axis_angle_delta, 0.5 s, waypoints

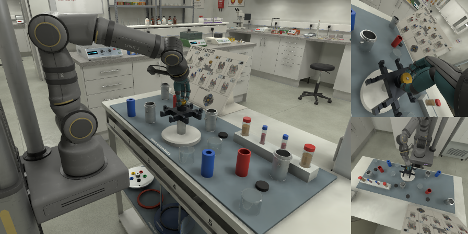R 408 -60 158, 0 -1 -100, 86 51 -1, 25, tips 11 21 104, 18 58 105, 3 58 104. Base. Camera -64 -711 462, 51 75 -42, 83 -56 1

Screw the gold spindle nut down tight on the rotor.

position: 0.1 0.1 0.1; rotation: -0.01 0.00 -1.00 65.6; gripper: 1.0; thumb: 0.4 1.3 -0.3; index: -0.1 -0.8 -0.2; middle: 0.0 -0.3 -0.1
base: 0.0 0.0 0.0
